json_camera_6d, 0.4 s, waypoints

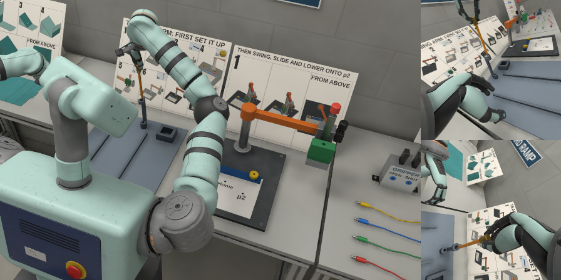R -221 -233 1164, 4 68 73, -44 -65 62, 4, tips 11 31 104, 19 52 106, 3 44 104. L -419 -104 1221, 17 91 39, -85 34 -41, 44, tips 13 -11 104, 18 -68 106, 3 -68 105. Base. Camera 1753, 6 -71 -70
{"right": {"position": [-0.221, -0.233, 1.164], "rotation": [-0.899, 0.348, -0.267, -0.436, -0.649, 0.623], "gripper": 0.004, "thumb": [0.011, 0.031, 0.104], "index": [0.019, 0.052, 0.106], "middle": [0.003, 0.044, 0.104]}, "left": {"position": [-0.419, -0.104, 1.221], "rotation": [0.503, 0.258, -0.825, -0.847, 0.336, -0.411], "gripper": 0.044, "thumb": [0.013, -0.011, 0.104], "index": [0.018, -0.068, 0.106], "middle": [0.003, -0.068, 0.105]}, "base": [0.000, 0.000, 0.000]}

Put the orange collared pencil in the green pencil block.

{"right": {"position": [-0.221, -0.240, 1.158], "rotation": [-0.898, 0.354, -0.260, -0.436, -0.647, 0.626], "gripper": 0.000, "thumb": [0.015, 0.042, 0.100], "index": [0.018, 0.041, 0.102], "middle": [0.004, 0.043, 0.104]}, "left": {"position": [-0.418, -0.104, 1.221], "rotation": [0.503, 0.258, -0.825, -0.847, 0.337, -0.411], "gripper": 0.045, "thumb": [0.013, -0.011, 0.105], "index": [0.018, -0.068, 0.106], "middle": [0.003, -0.069, 0.105]}, "base": [0.000, 0.001, 0.000]}
